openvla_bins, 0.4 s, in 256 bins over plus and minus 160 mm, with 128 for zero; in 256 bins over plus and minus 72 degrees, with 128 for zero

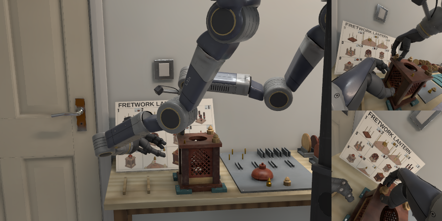R 59 72 1514, 3 98 21, -9 -21 97, 29, tips 15 23 124, 24 66 125, 7 68 125, -10 42 57, -22 41 51. L -15 138 1430, 87 43 23, 4 42 -91, 51, tips 15 -14 125, 24 -80 126, 6 -80 126, -10 -40 66, -21 -39 59. Base. Camera 581, -3 -98 -21

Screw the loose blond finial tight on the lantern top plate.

127 128 128 125 48 111 92 128 130 128 128 128 128 127 128 128 128 128 131 129 126 132 128 128 128 128 128 128 136 128 128 128 128 128 128 128 128 128 128 128 128 128 128 128 128 128 128
